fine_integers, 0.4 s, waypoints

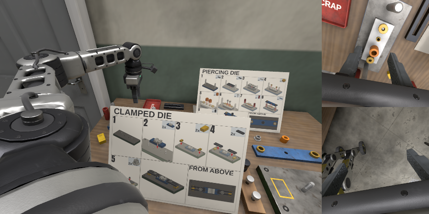R 305 -461 369, 0 0 -100, 0 -100 0, 110. L 354 582 174, 0 0 -100, -66 -75 0, 48. Base. Head 52 36. Camera 94 69 520, 50 64 -58, 79 -62 0
30476,-46112,36924,31411,6,-4,11000,35368,58195,17363,-29387,11098,32,4843,0,0,0,9042,6210

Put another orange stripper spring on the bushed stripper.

30360,-46235,36940,31416,-1,1,11000,35557,58061,17348,-29381,11090,43,4843,3,-1,-1737,9027,6207
